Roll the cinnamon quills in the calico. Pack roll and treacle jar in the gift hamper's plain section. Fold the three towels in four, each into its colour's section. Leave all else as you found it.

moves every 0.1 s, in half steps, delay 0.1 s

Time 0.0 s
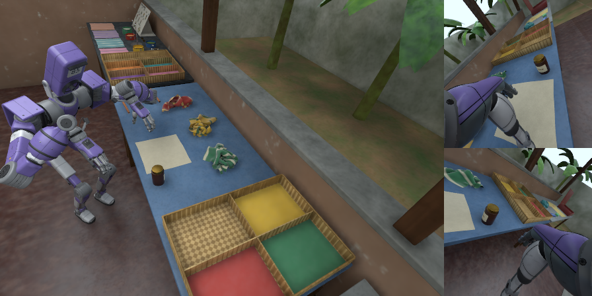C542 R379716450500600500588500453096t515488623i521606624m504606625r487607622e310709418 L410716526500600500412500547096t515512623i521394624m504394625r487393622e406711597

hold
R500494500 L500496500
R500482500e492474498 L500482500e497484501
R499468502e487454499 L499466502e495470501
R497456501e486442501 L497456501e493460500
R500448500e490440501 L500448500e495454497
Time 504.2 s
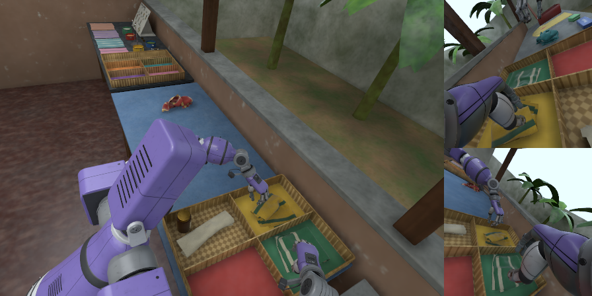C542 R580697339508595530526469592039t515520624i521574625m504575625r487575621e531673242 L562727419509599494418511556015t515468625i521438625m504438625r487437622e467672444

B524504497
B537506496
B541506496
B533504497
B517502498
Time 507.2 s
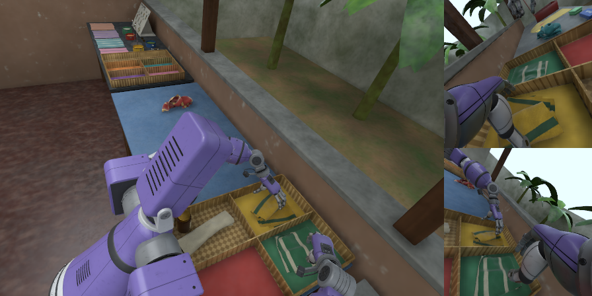C542 R594697347509595530527469591039t515520624i521574625m504575625r487575621e545673251 L578734424506600495421507561096t515523616i521385619m504384620r487384616e486675451

L504532486504506505500t500497502i500504503m500505503r500506503
L503530488503506502500t500495503i500509504m500509503r500510503
L503526488502506501500t500492504m500505501r500510502
L501520491501504503500t500490504i500510502m500509501
L501514494501502503500t500489503r500506500
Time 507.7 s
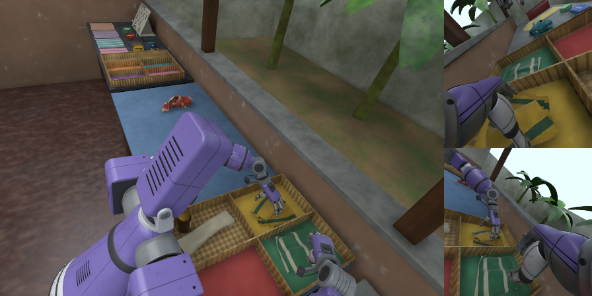C542 R594697347509595530527469591039t515520624i521574625m504575625r487575621e545673251 L579742421503600498425503566096t515516621i521396625m504395625r488396621e490679448

L500508496502502501500t500490502i500505500m500506500r500505500
L501504498i500503500m500505500r500505500
Li499500500m500501500
Lt500492501i500504500m500502500r500501500
Lt500499500i500499500
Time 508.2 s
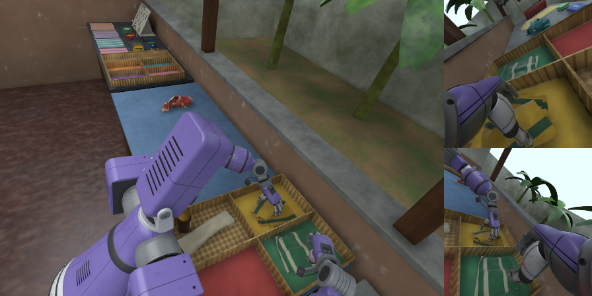C542 R594697347509595530527469591039t515520624i521574625m504575625r487575621e545673251 L579744420501600499426502567083t515502625i521404626m504403625r488405621e491680447

L499502502t500494501i500503500m500503500
L499504502t500502500i500499500m500501500
L500510500t500496500i500504500m500502500
L501514498t500503499i500499500m500501500e505502496
L501520498t500503499m500499500e505504496
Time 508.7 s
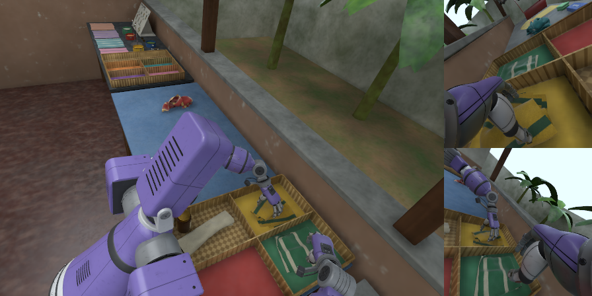C542 R594697347509595530527469591039t515520624i521574625m504575625r487575621e545673251 L579746420501600499426502567076t515498625i521407626m504406625r488405621e491681446

L501520498
L501524498500502500500
L503518499
L501518498
L501514498
